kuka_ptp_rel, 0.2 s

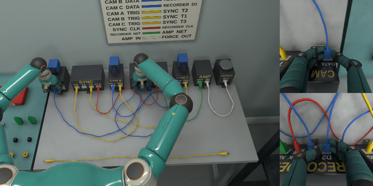R joints 111 63 -77 74 92 -83 -57, 648 -261 828, 10 0 -100, -5 100 0, 9, tips 0 -13 144, 12 12 146, -12 14 147. L joints 104 55 -61 71 81 -91 -54, 654 216 825, 10 0 -100, 5 100 0, 12, tips 0 18 145, 12 -12 146, -12 -11 146. Torso joints 350. Base. Camera -166 -252 1913, 58 0 -81, -4 -100 -3

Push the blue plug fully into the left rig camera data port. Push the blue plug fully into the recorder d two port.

R: PTP_REL {A1 -0.01, A2 -0.11, A3 -0.02, A4 -0.19, A5 0.00, A6 0.00, A7 -0.09}
R: GRIP(0.0)
L: PTP_REL {A1 0.19, A2 -0.53, A3 -0.07, A4 -1.21, A5 -0.12, A6 0.07, A7 -0.66}
L: GRIP(0.0)
L: SET_thumb({thumb_x 0.0, thumb_y -1.9, thumb_z -1.3})
L: SET_index({index_x 0.0, index_y 1.1, index_z -1.3})
L: SET_middle({middle_x 0.0, middle_y 2.3, middle_z -1.6})
